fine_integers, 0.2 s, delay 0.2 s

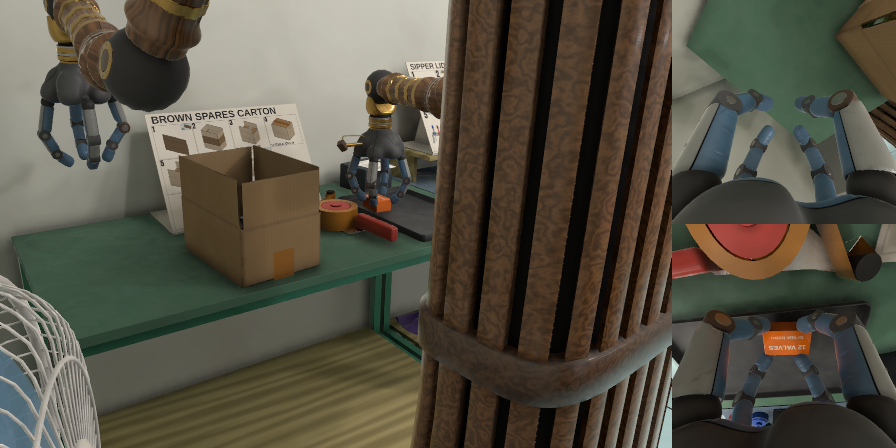R 643 -395 853, 0 0 -100, 56 -83 0, 61, tips 0 -40 178, 40 -2 178, -2 40 178, -41 2 178. L 744 292 1034, 7 -2 -100, -9 -100 1, 50, tips 0 35 179, 35 0 179, 0 -35 179, -35 0 179. Base. Camera -439 622 1296, 73 -59 -33, -63 -78 1
64303,-39477,85295,30037,9156,-2,6067,0,-4000,17807,3961,-168,17805,-240,4027,17788,-4143,197,17844,74396,29165,103367,31238,-1407,1081,5037,0,3472,17893,3509,16,17898,1,-3524,17863,-3495,-10,17888,0,0,0

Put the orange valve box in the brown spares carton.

64318,-36016,92723,29216,11527,-58,4548,0,-3374,17624,3165,334,17535,263,3218,17481,-3144,-621,17444,74373,29166,103390,31236,-1408,1079,5087,0,3469,17895,3556,45,17927,-6,-3525,17908,-3461,-10,17875,4,4,1
